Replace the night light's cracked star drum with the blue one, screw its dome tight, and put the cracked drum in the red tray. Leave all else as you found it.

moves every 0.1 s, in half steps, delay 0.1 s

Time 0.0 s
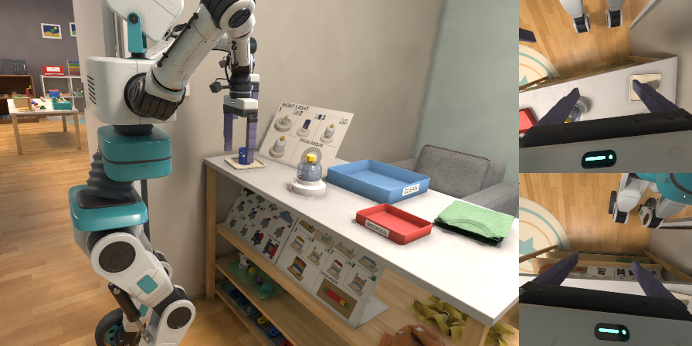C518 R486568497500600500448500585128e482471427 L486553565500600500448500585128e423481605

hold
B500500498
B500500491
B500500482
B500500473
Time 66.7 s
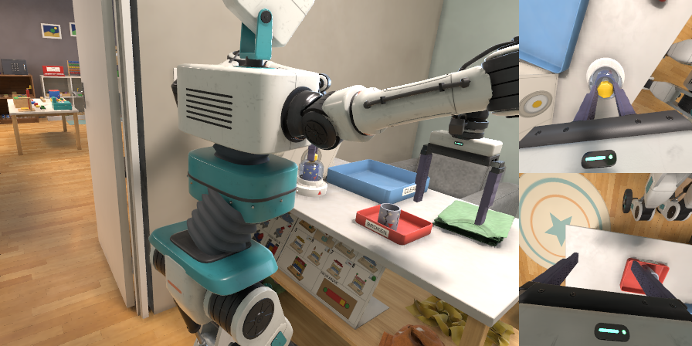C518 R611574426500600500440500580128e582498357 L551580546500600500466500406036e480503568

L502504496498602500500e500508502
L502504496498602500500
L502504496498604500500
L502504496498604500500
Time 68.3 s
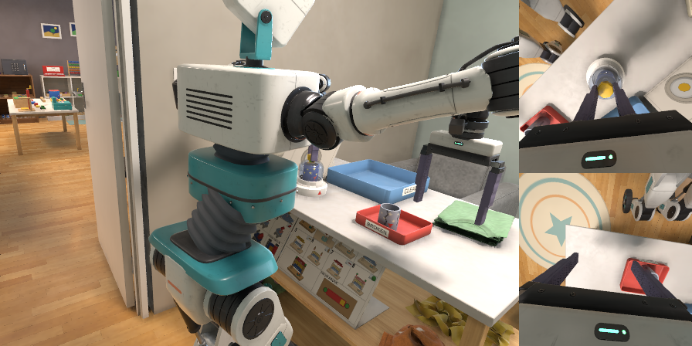C518 R611574426500600500440500580128e582498357 L552581546500600500492500600036e480512570

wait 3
L500500500500500500515
L500500500500500500512
hold
hold
L500500500500498500500
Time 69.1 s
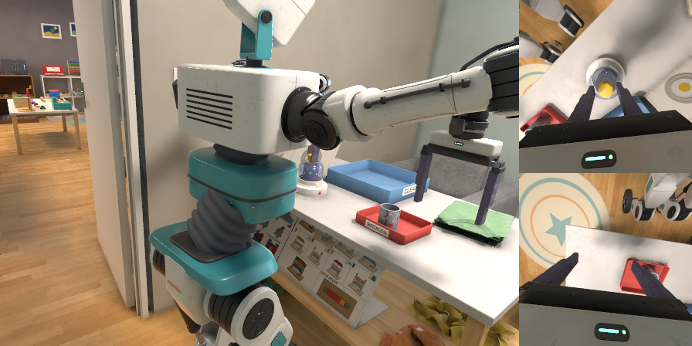C518 R611574426500600500440500580128e582498357 L552581546500600500492500600048e480512570

L500502500500482500500
L502502498500462500500
L502502498500436500500
L500500498500412500500
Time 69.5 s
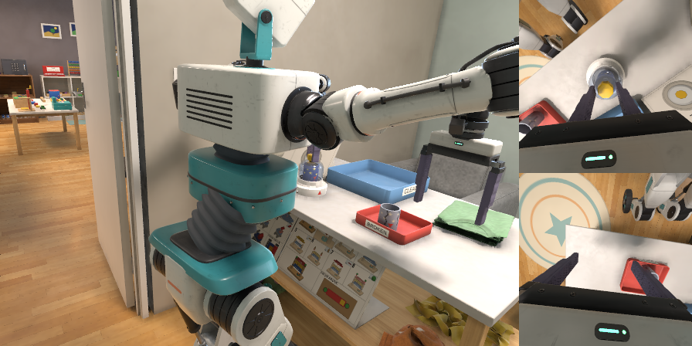C518 R611574426500600500440500580128e582498357 L552581546500600500477500597048e480512570

L500500500500400500500
L500500500500398500500e500490498
L500500500500398500500
L500500500500400500500
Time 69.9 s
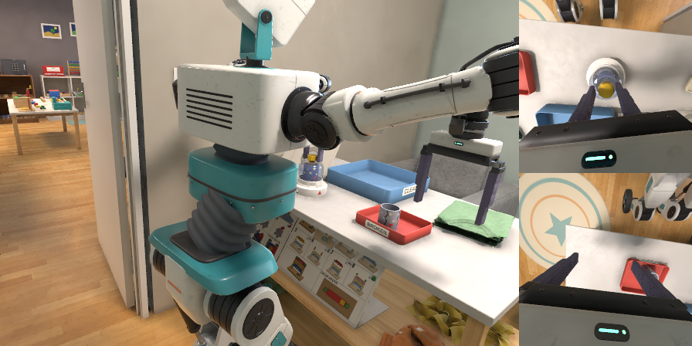C518 R611574426500600500440500580128e582498357 L552581546500600500418500557048e480510569

L500500500500400500500e498486498
L500498500500398500500
L500498500500398500500
L500500500500398500500
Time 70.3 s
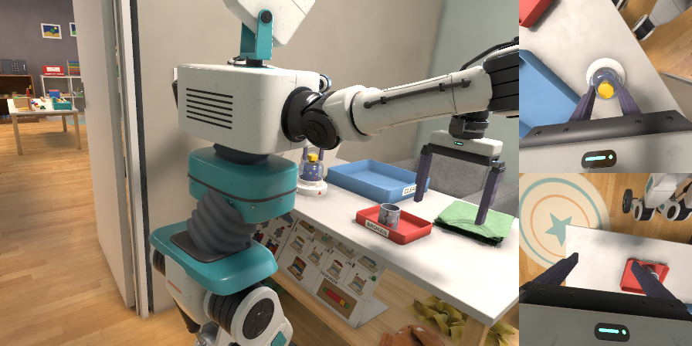C518 R611574426500600500440500580128e582498357 L552581546500600500402500483048e481507569

L500500500500398500500
L500500500500400500500e500486496
L500500500500400498500
L500500500500398498500
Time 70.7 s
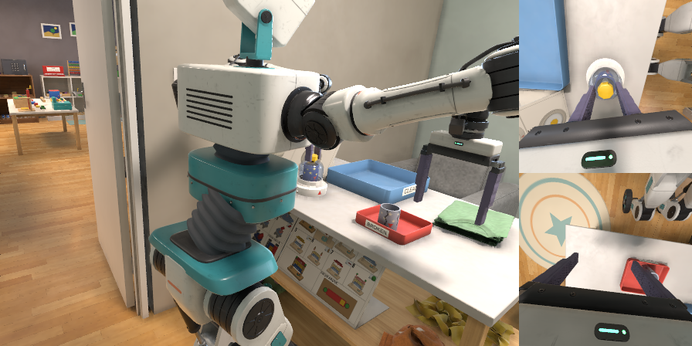C518 R611574426500600500440500580128e582498357 L552581546499600500443500418048e481505568

L500500500500398500500
L500500500500400500500
L500500500500400500500e499484496
L500500500500398500500
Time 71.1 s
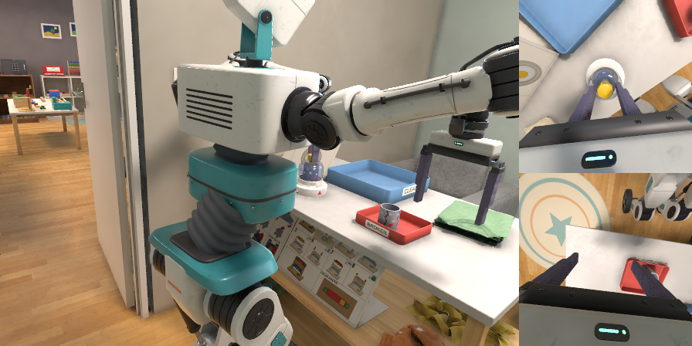C518 R611574426500600500440500580128e582498357 L552581546500600500517500402048e481503567

L500498498500398500500
L500500500500400500500
L500500500500400500500e501480492
L500500500500398500500
